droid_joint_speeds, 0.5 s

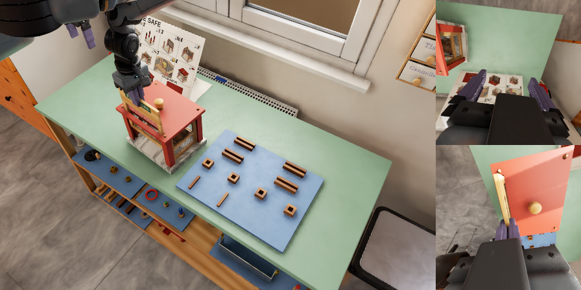R joints 82 22 -124 118 -60 -23 99, 292 -108 283, 0 0 -100, 99 -12 0, 7. L joints 84 47 -113 111 -66 -14 -34, 395 239 320, 0 0 -100, 12 99 0, 93. Torso joints 784. Base. Camera -177 -714 978, 52 34 -79, 55 -84 0

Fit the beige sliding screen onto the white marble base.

[-0.05, -0.01, -0.02, -0.06, 0.04, -0.03, -0.05, 1.00, 0.00, 0.00, 0.00, 0.00, 0.00, 0.00, 0.00, 0.01, 0.000, 0.000, 0.000, 0.000]
